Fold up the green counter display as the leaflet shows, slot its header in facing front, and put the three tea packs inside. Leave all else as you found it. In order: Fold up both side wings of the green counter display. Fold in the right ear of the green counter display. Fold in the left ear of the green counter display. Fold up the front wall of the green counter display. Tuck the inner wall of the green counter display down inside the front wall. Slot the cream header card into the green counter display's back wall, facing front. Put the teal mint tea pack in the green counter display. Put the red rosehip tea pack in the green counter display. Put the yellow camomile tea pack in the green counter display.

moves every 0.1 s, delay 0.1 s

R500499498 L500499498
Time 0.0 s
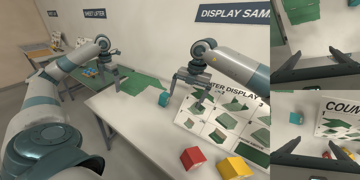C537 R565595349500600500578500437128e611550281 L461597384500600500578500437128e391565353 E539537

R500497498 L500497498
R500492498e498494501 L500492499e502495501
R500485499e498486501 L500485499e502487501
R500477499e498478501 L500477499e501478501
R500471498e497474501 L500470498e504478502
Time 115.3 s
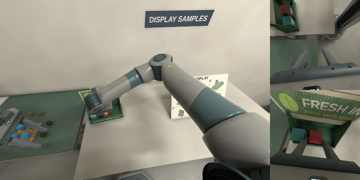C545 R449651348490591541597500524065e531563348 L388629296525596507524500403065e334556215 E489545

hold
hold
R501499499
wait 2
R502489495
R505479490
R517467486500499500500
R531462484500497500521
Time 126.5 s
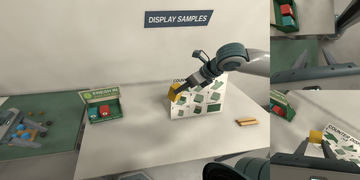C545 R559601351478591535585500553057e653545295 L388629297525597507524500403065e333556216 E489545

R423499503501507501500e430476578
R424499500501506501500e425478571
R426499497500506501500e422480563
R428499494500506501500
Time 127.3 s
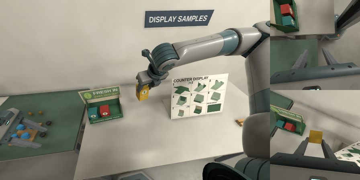C545 R510601351484591538592500539057e604530339 L388629296525597507524500403065e334556215 E489545

R443514492501506501500e426502522
R447521493501506501500e432509518
R451528494501505501500e437517515
R454534495500505501500e441523512
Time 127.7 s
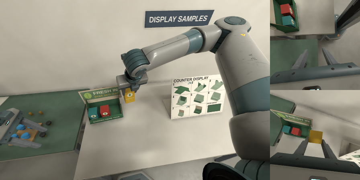C545 R490605349487591540595500532057e579530348 L388629296525596507524500403065e334556215 E489545

R457538497500505501500
R459539498500504501500
R466534498500504500500
R475526497
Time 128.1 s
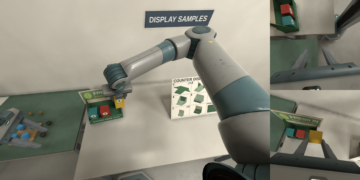C545 R475618348489591540597500526057e560538351 L388629296525596507524500403065e334556215 E489545

R486515498501502501500
hold
R500501499
hold
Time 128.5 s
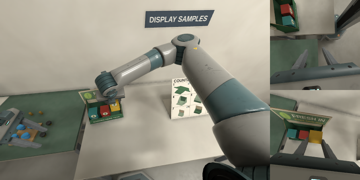C545 R468625348490591541597500523057e551544352 L388629296525596507524500403065e334556215 E489545

hold
hold
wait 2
R503499499
hold
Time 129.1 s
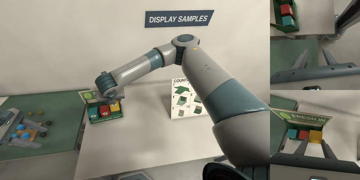C545 R468625348490591541597500523057e551544352 L388629296526596507524500403065e334556215 E489545

hold
hold
hold
R501505501
R500512504
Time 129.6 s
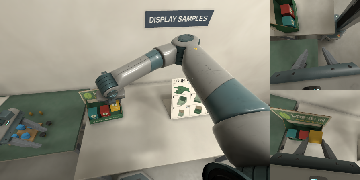C545 R468625348490591541597500523057e552544352 L388629296525596507524500403065e334556215 E489545

R500522507
R499529510e498520501
R499534509e495522500
R499537507
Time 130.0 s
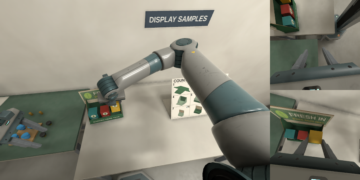C545 R468631350490591541597500523057e551549352 L388629296525596507524500403065e334556215 E489545

R500538503
R500537502
R501531500
R501524499
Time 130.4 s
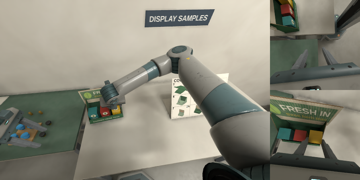C545 R467643352490591541597500523057e550557352 L388628296525596507524500403065e334556215 E489545

R501514499
R501507498500500500508
hold
hold
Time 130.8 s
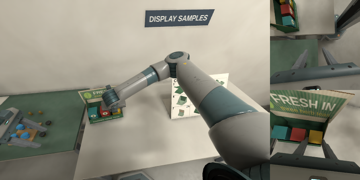C545 R467650352490591541597500523065e550562352 L388628296525596507524500403065e334556215 E489545

hold
R502490495e498492500
R504479491e501485501
R506465486497500499500e504473502
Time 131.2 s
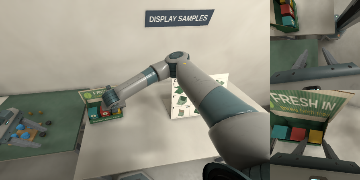C545 R467649352490591541597500523065e550562352 L388628296525596507524500403065e334556215 E489545

R510456483493500498500e509468502 Le500501502
R514449482488500497500e515463501
R518447483484500496500
R520447485481500495500
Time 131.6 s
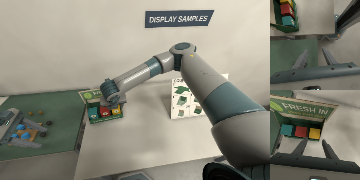C545 R471635347492594533597500523065e552552352 L388629296526596507524500403065e334556215 E489545

R520449486480500495500
R517456488482500496500
R513466490485500497500
R508479493
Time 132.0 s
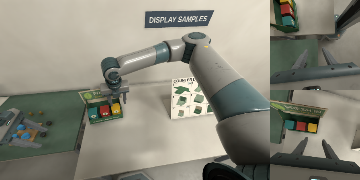C545 R476620342497599513597500523065e560542352 L388629296525596507524500403065e334556215 E489545

R504490496495500499500
R503496498
hold
hold
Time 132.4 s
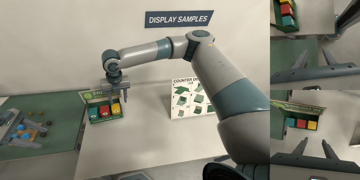C545 R477616341498600506597500523065e562540352 L388629296525596507524500403065e334556215 E489545

hold
hold
hold
hold
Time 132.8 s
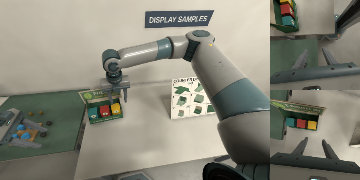C545 R478616341498600506597500523065e562540352 L388629296525596507524500403065e334556215 E489545

hold
hold
hold
hold
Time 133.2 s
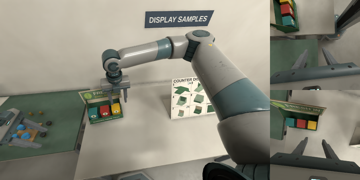C545 R478616341498600506597500523065e562540352 L388629296525596507524500403065e334556215 E489545

done
